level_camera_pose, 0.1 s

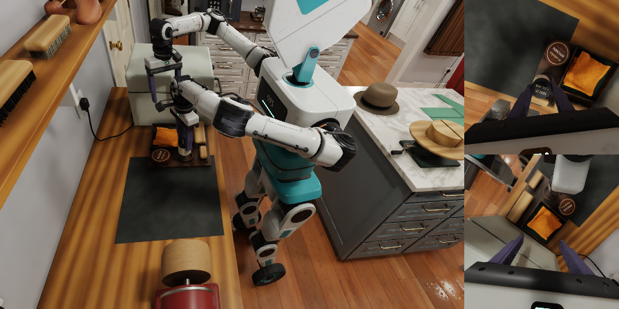R -202 599 904, 0 100 0, -79 0 -62, 95. L -110 709 749, 0 100 0, -61 0 79, 49. Base. Camera 830, 8 71 70, 99 -11 0
R449650476500600500421500438095 L472677437500600500439500579049 B500500500

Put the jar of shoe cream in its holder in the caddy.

L473681441500600500438500579040
